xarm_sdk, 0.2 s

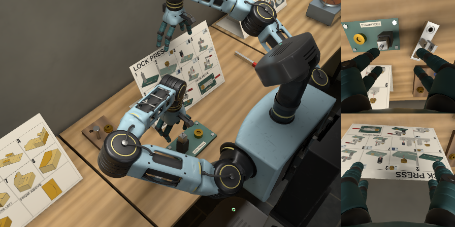R 563 -119 336, 0 0 -100, 0 100 0, 112, tips 19 -66 131, 19 66 131, -19 66 131, -19 -66 131. L 358 109 171, 0 -2 -100, 8 100 -2, 60, tips 19 38 131, 19 -39 131, -19 -37 131, -19 38 131. Base. Camera -129 648 1156, 43 -46 -78, -73 -68 0
right.set_servo_cartesian([562.7, -119.4, 335.7, -179.9, 0.0, -180.0])
right.set_gripper_position(850)
right.move_thumb(18.6, -65.9, 131.1)
right.move_index(18.6, 65.7, 131.2)
right.move_middle(-18.6, 65.7, 131.2)
right.move_ring(-18.6, -65.7, 131.2)
left.set_servo_cartesian([358.3, 109.0, 170.6, -179.0, -0.1, 175.4])
left.set_gripper_position(458)
left.move_thumb(19.0, 37.8, 130.8)
left.move_index(18.6, -38.6, 131.2)
left.move_middle(-18.6, -37.4, 130.6)
left.move_ring(-18.6, 37.7, 131.2)
base.move(0.0, 0.0, 0.0)

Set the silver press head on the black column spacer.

right.set_servo_cartesian([562.7, -119.5, 335.9, -179.9, 0.0, -180.0])
left.set_servo_cartesian([361.5, 122.9, 172.6, -179.4, -0.5, 199.0])
left.move_index(18.6, -38.6, 131.3)
left.move_middle(-18.6, -37.7, 130.6)
left.move_ring(-18.6, 38.1, 131.2)
base.move(0.2, -0.1, 0.0)
